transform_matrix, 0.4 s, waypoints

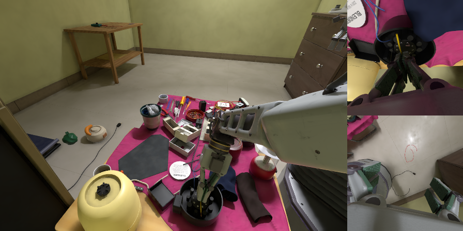R 465 -365 382, 0 0 -100, 0 -100 0, 112. L 315 577 78, -27 50 -82, -67 -71 -21, 2. Camera 128 787 567, 71 -40 -58, -48 -88 0
right matrix: 1.000 -0.001 -0.002 0.465 -0.001 -1.000 -0.001 -0.365 -0.002 0.001 -1.000 0.382; gripper: 0.112
left matrix: 0.690 -0.672 -0.271 0.315 -0.496 -0.711 0.499 0.577 -0.527 -0.210 -0.823 0.078; gripper: 0.002

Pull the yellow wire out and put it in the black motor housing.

right matrix: 1.000 -0.001 -0.001 0.465 -0.001 -1.000 0.000 -0.365 -0.001 0.000 -1.000 0.382
left matrix: 0.690 -0.672 -0.269 0.315 -0.497 -0.710 0.499 0.577 -0.526 -0.211 -0.824 0.066; gripper: 0.000
